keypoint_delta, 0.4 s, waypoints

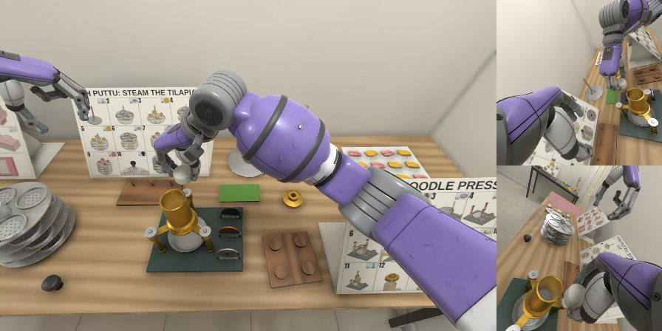R -145 373 316, 0 100 0, -93 0 38, 36, tips 15 20 124, 24 70 126, 7 71 125, -10 43 55. L -356 257 350, 0 100 0, -77 0 -64, 52, tips 15 -13 125, 24 -80 125, 6 -80 125, -10 -40 66. Base. Head 0 48. Camera 620, 0 74 67, 100 0 0

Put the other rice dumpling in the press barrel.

R475513461489499509513500489t501509498i500495499m500495499r500500500 L500500500503500503496500497t500500500i500501500m500500500r500500500 B500500500 E500500
